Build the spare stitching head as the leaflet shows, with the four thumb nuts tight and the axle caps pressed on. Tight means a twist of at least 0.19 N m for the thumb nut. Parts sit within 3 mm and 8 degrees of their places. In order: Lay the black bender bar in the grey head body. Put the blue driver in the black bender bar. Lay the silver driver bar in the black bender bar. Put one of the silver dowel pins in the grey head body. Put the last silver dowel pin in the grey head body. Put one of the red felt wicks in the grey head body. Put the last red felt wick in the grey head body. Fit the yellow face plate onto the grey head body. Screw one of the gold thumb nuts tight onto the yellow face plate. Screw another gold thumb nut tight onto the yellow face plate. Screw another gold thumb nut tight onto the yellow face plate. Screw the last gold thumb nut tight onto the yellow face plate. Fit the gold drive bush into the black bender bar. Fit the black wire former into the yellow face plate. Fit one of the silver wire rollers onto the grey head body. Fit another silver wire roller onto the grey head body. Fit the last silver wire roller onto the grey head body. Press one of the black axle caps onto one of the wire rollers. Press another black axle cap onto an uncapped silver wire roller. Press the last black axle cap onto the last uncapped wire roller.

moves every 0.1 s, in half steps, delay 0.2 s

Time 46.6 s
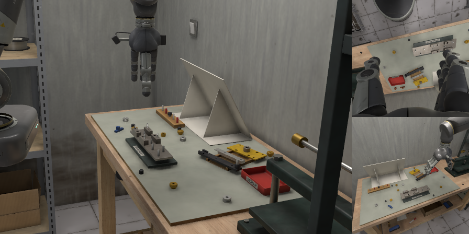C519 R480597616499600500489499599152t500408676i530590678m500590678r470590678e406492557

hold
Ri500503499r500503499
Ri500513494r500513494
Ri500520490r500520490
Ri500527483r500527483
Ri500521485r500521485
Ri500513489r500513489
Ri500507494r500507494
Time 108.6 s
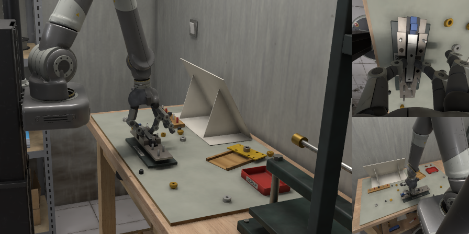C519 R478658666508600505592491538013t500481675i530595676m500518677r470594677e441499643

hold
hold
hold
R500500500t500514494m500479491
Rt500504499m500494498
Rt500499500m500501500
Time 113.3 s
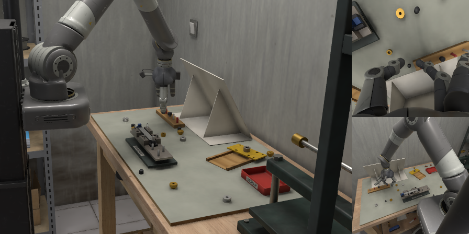C519 R495650725499600506499494600027t500474676i530623659m500524678r470624657e456515659

R514504550501470498500
R516504548500472500500
R518508545500474500500
R520514539501478498500
R523522529501486498500
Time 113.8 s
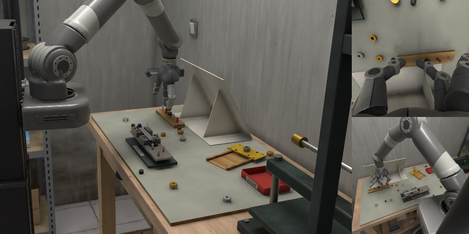C519 R498651738497600505473495596027t500474676i530623659m500524678r470624657e460523664

R522528517
R517524508
R510514503
R504504501
R501502498500500500500
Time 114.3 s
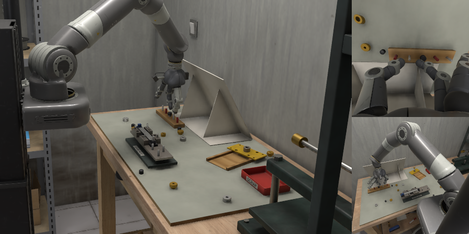C519 R503657745497600504463495593027t500474676i530623659m500524678r470624657e464532669

hold
hold
R500500500t500505500i500502498m500495500
R500502500
R500506500t500501500m500499500
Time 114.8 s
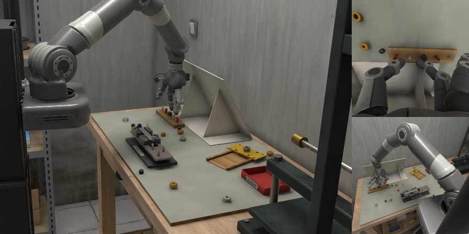C519 R504658745497600504463495593026t500474676i530623659m500524678r470624657e465533670

R500510500t500505498i500501499m500491497r500498502
R500510500t500501500i500503497m500499500r500501500
R500510500t500505498i500501499m500491497r500498502
R500510500t500510497i500498502m500486495r500493506
R500510500t500498501i500503497m500502501r500500499
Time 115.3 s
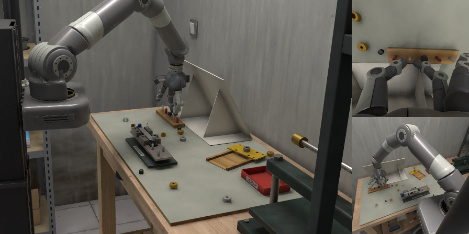C519 R504660745497600504463495593014t500479675i530621660m500516677r470624657e465535670

R500510500t500497502i500505496m500508503
R500510500r500509492
R501510498t500498501
R500508500r500505496
R500508500r500503497
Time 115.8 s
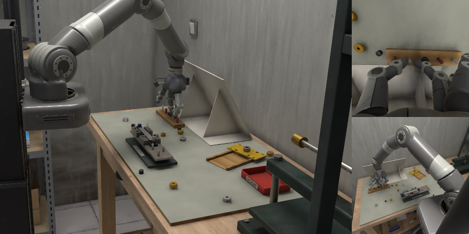C519 R504663745497600504463495593015t500480676i530624657m500518678r470623659e466536671

Rr500501499
hold
hold
Rt500505500m500496500
hold
Rm500496500
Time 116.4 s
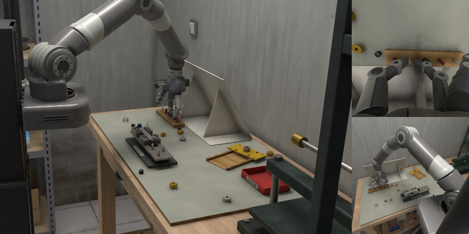C519 R504664746497600504463495593016t500479676i530625657m500519678r470625657e466537671

Rt500505500m500496500
Rt500505500m500496500
Rm500495500
Rt500502499i500499501m500495498r500498501
Rt500506497i500495504m500489495r500495504
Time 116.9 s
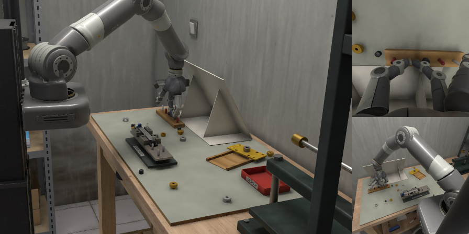C519 R504664746497600504463495593005t500486676i530625657m500514678r470625657e466537671

Rt500510495i500493506m500483492r500493506
Ri500493506r500492506
Rt500511495i500492506m500483492r500492506
Ri500492506r500492506
Ri500492506r500492505
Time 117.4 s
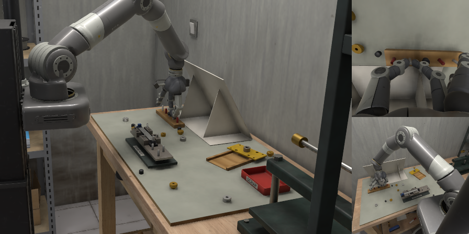C519 R504664746497600504463495593002t500487675i530619662m500512678r470618662e466537671

Ri500492505m500483493r500492505
Ri500493505r500492505
R500498500r500492505
R500494500i500496502r500492504
R500488500i500502499r500493503
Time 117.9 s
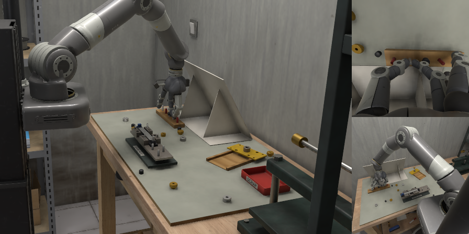C519 R504664746497600504463495593002t500487675i530607671m500512678r470605671e466537671

R500480497i500502498r500494502
R497472498i500499500
R491462495
R482456494i500495502r500500501
R467456487i500495502
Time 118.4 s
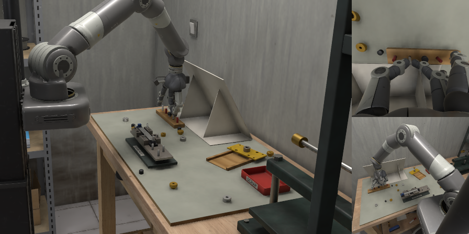C519 R504659745497600504463495593002t500487675i530604672m500512678r470595676e464532669

R453460479i500495502
R451464469500504500500i500494502
R459472458500510500500
R472482448499516502500
R483492441499520502500
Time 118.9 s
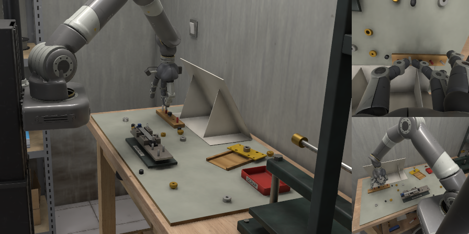C519 R493648739498600505465494593002t500487675i530596675m500512678r470595676e457519662

R489496440500522503500
R487494439500522503500
R488494437500520500500
R485494438500520500500
R487496439499520502500
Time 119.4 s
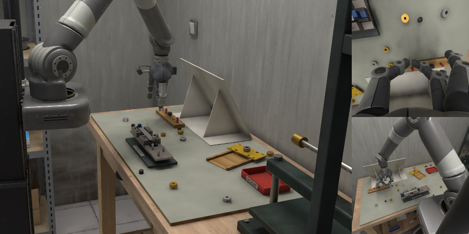C519 R489645722498600506484494598002t500487675i530594676m500512678r470595677e452509653

R488496437499522502500
R488496437500522500500
R487494439500520500500
R487494439500520500500
R487496439500520500500
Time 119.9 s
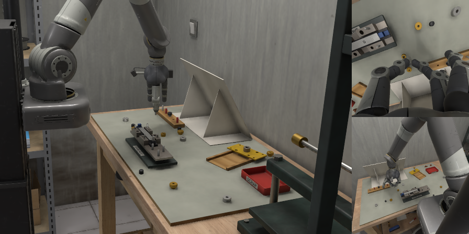C519 R486644705500600507504493600002t500487675i530594676m500512678r470595677e446502644

R487496439500520500500
R487494439502522501500
R487494439500522503500
R485494438499520502500
R486494440500520500500
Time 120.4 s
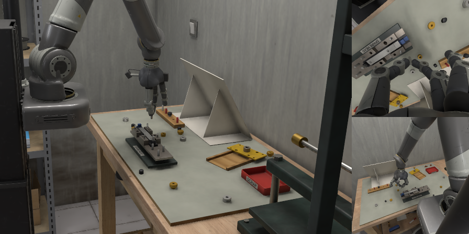C519 R482643687501600508525492597002t500487675i530594676m500512678r470595677e440496635

R486496440500520500500
R485496438500520500500
R487496439500522500500
R488496445500520500500
R490500451498516499500
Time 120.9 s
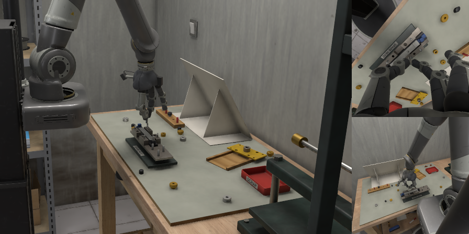C519 R479641669503600509544491589002t500487675i530594676m500512678r470595677e432491627

R492514465497512500500
R495524478499508502500
R499530489
R498528496
R498520499
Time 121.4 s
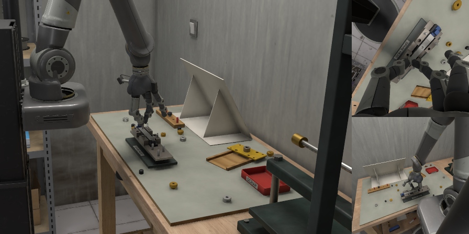C519 R477645659504600508555491583002t500487675i530594676m500512678r470595677e433491626

R500510500
R500504500
R500500500501500498500
hold
hold
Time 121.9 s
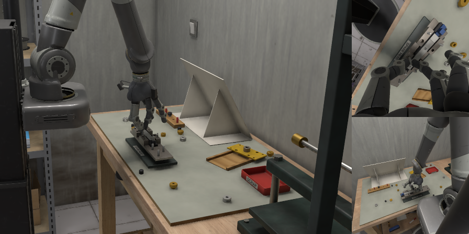C519 R476649659504600508554491583002t500487675i530594676m500512678r470595677e436492627

R500500500
R501502498
R501504498
R501504498
R501504498
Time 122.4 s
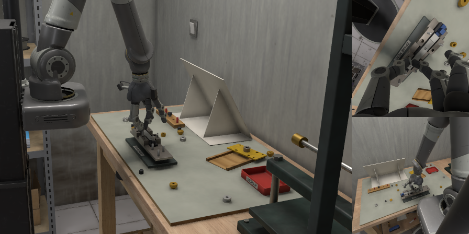C519 R476649658504600508554491583002t500487675i530594676m500512678r470595677e436493627

hold
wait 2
R500502500
R501502498
R501504498
R500504500
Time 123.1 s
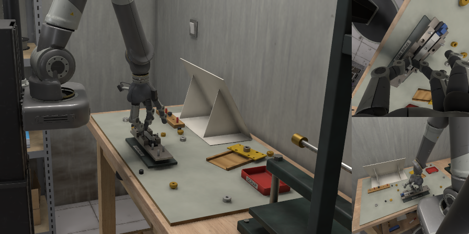C519 R477650658504600508554491583002t500487675i530594676m500512678r470595677e437493628

R500504500
R500506500
R501506498
R500504500
R500504500
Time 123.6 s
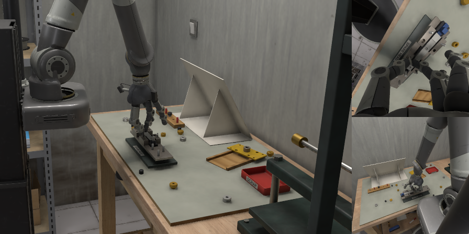C519 R477651658504600508554491583002t500487675i530594676m500512678r470595677e439494628

R500506500
R500506500
R500506500
R500504500
R500504500
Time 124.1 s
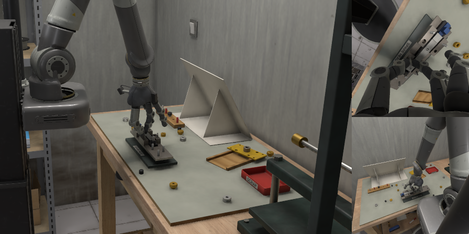C519 R477653658504600508554491583002t500487675i530594676m500512678r470595677e441495629

R500506500
R500506500
hold
R500500500
hold
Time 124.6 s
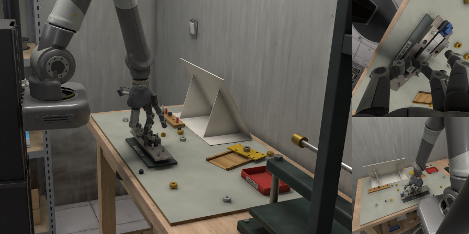C519 R477654658504600508554491583002t500487675i530594676m500512678r470595677e442495630

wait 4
Rt500509497m500484493
Rt500504498m500493497
Rt500499500m500501500
Rt500498500m500502500
Rt500497500m500502500
Rt500496500m500503500
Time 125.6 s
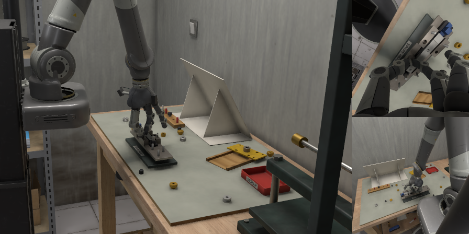C519 R477654658504600508554491583005t500486675i530594676m500514678r470595677e442495630

Rt500494500i500512495m500504500r500511494
Rt500493501i500520489r500517491
Rt500493501r500522486
Rt500496501i500516489
Rt500499500i500511492r500511491
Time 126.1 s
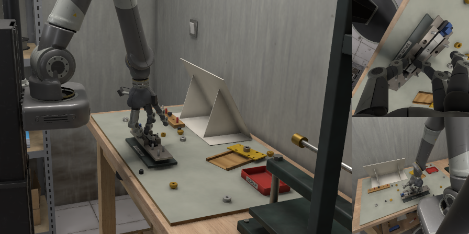C519 R477654658504600508554491583016t500479676i530610667m500518678r470611668e442495630

Rt500501500i500509493r500508494
Ri500506496
Rr500503497
hold
hold
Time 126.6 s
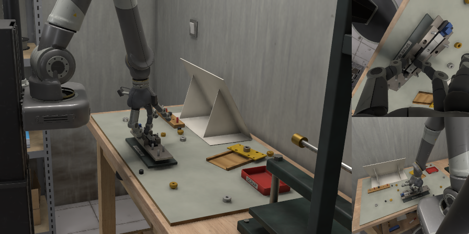C519 R477654658504600508554491583017t500478676i530625657m500519678r470624658e442495630

R500494500i500501499
R500488500
R498476499
R500462500
R502460517500498500500
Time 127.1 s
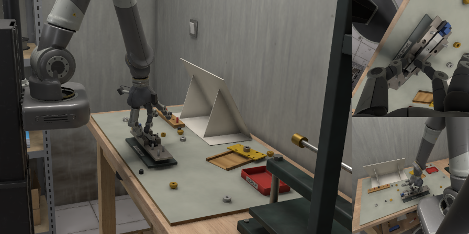C519 R477651658504600508554491583017t500479676i530623658m500519678r470624657e439494628

R505468542500492500500
R508484565499488502500
R509498579499486502500
R510506581500486500500
R508506580500486500500
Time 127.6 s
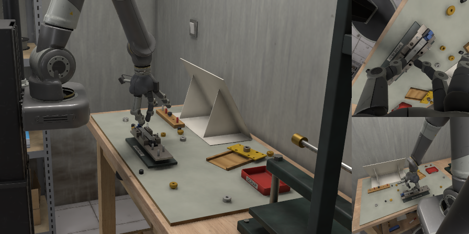C519 R478645671503600508547491588017t500479676i530623658m500519678r470624657e435493630

R507504579500484500500
R508504580502484501500
R511504580503486500500
R511506580501486498500
R508506580500486500500
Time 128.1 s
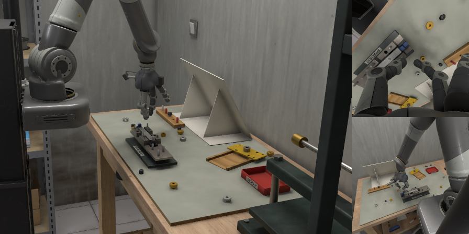C519 R480646692502600508535492593017t500479676i530623658m500519678r470624657e441497640

R507504582500486500500
R508504580501484498500
R507506579501484498500
R507506579502486501500
R508506580502486501500
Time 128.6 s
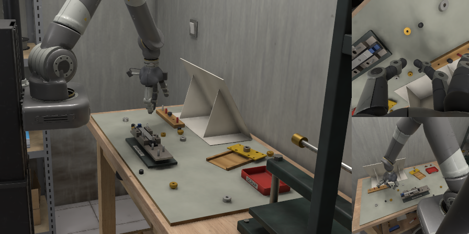C519 R482648717501600508520492598017t500479676i530623658m500519678r470624657e447507654

R509506579501486498500
R507506579501484498500
R507504579501484498500
R509504579501486498500
R511504580500486500500
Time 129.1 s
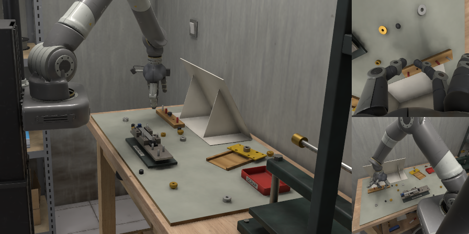C519 R484649738499600508507493599017t500479676i530623658m500519678r470624657e451515663

R511504580500486500500
R510504581503486500500
R507504582503486500500
R509508576501486498500
R514514570501486498500
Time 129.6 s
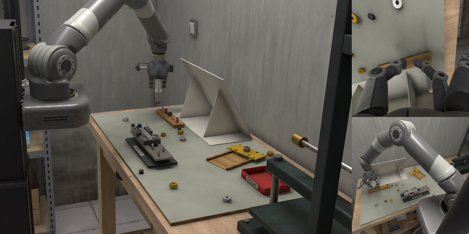C519 R487650763498600507492493599017t500479676i530623658m500519678r470624657e454533678

R518520552
R523528529503496500500
R520524513
R515516507
R508508503
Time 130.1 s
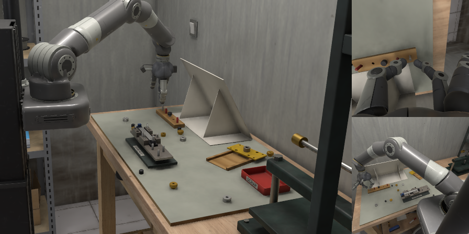C519 R491656776497600507485493599017t500479676i530623658m500519678r470624657e456548686

hold
hold
hold
R500502497
R498506499
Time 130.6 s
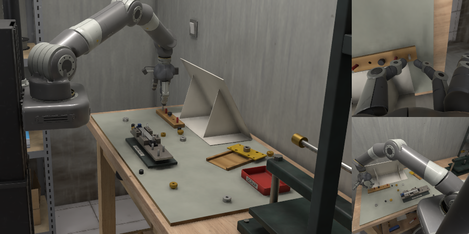C519 R492657776498600508485492598017t500479676i530623658m500519678r470624657e456549686

R498508499
R497510500
R498510499
R500510500
R500510500
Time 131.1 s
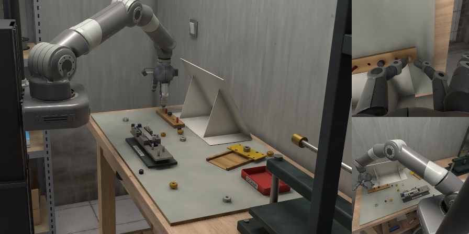C519 R492660776498600508485492598017t500479676i530623658m500519678r470624657e456550687

R500510500
R500508500
R500508500
R500508500
R498508499
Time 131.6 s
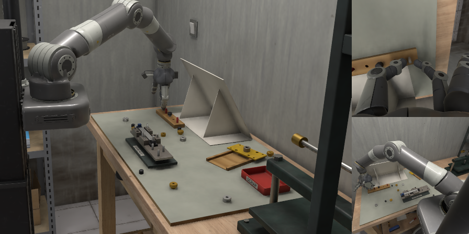C519 R492663776498600508485492598017t500479676i530623658m500519678r470624657e457552687

R498506499
hold
hold
Rt500501500m500498500
Rt500505500m500495500
Rm500495500
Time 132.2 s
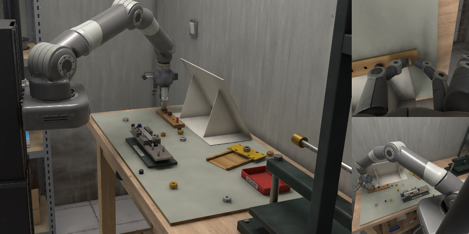C519 R492664776498600508485492598017t500479676i530623658m500519678r470624657e457552688

Rt500505500m500495500
Rt500505500m500495500
Rt500505500m500495500
Rt500501500m500497499
Rt500504498i500499500m500491496r500497503
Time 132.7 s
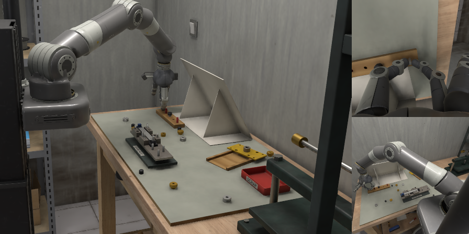C519 R492664776498600508485492598005t500485676i530623658m500513679r470624657e457552688

Rt500508496i500495504m500484493r500494505
Rt500511495i500492506m500483492r500493506
Rt500512495i500493505m500482492r500492506
Ri500496503r500492506
Ri500499501r500492505
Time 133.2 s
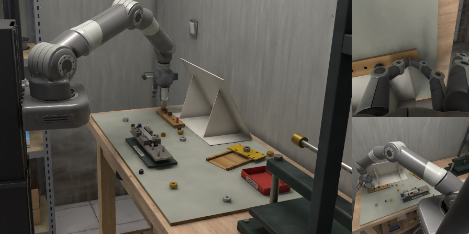C519 R492664776498600508485492598002t500485676i530610669m500511678r470617663e457552688

Rr500492505
Ri500500499r500492505
Rr500492505
R501496498i500499501r500492505
R501490498i500493504r500492504
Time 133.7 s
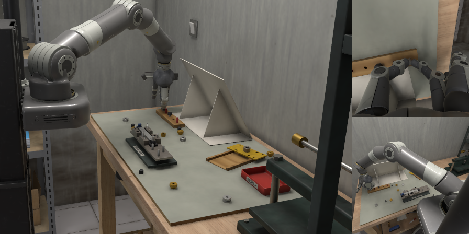C519 R492664776498600508485492598002t500486675i530607670m500511678r470605671e457552688

R500482500i500493504r500492504
R500472500i500497502
R492462497i500498501
R482456494
R467454487i500499500
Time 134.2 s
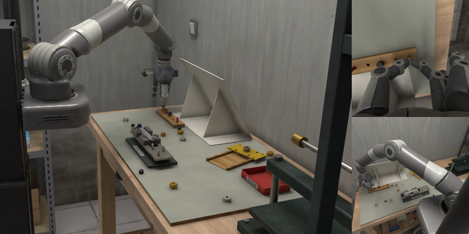C519 R491658776498600508485492598002t500486675i530602673m500511678r470595676e456548686

R453454479i500499500
R454460464497504500500i500498501
R467470448497510500500
R484482434499514502500i500497501
R497490426499514502500
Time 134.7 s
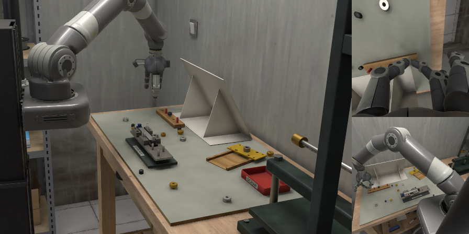C519 R481647768499600508488492599002t500486675i530599675m500511678r470595676e451531679

R501492424500516500500
R500494426500518500500i500498501
R500494426499518502500
R503496426499516502500
R501496424499516502500
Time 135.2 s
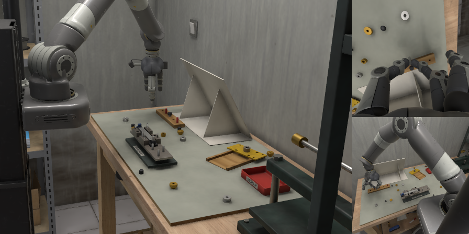C519 R481645746500600509504491600002t500486675i530595676m500511678r470595676e449517667

R501494424499518502500
R500494426500518500500
R500494426500516500500
R499494423499516502500
R499496423499518502500
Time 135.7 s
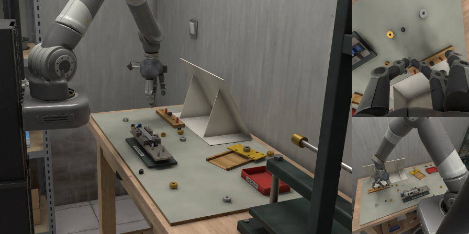C519 R481643725501600509520491597002t500486675i530595676m500511678r470595676e446507655

R500496426498516499500
R500496426498516499500
R499496423499516502500
R501496422499518502500
R501494424500518500500
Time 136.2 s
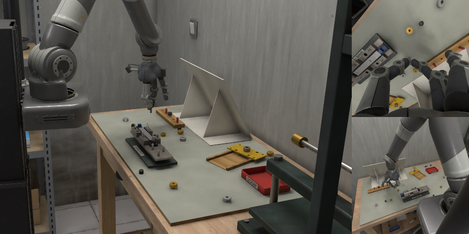C519 R481642703502600509536491593002t500486675i530595676m500511678r470595676e441499644

R497494426500516500500
R498494428499516502500
R500496432499516502500
R500506444500512500500
R500518462498508499500
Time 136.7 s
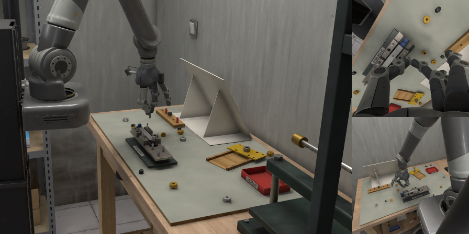C519 R481641683504600509551490585002t500486675i530595676m500511678r470595676e436494634

R499526479
R501530493499502502500
R501526498
R502516501
R499508502
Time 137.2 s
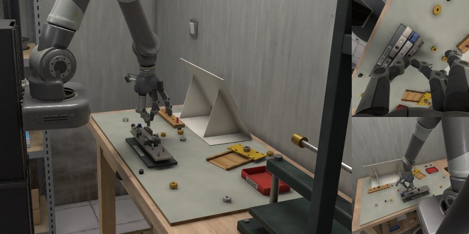C519 R482647677504600508555491583002t500486675i530595676m500511678r470595676e440496635

hold
hold
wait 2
R501504498
R501506498
hold
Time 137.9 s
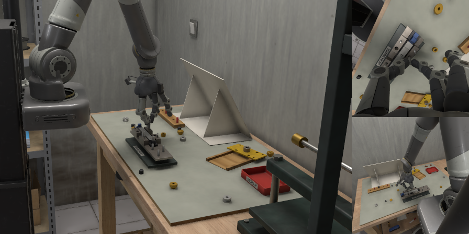C519 R481649677504600508555491583002t500486675i530595676m500511678r470595676e441496636

R498504499
R498506499
R500506500
R500506500
R500504500
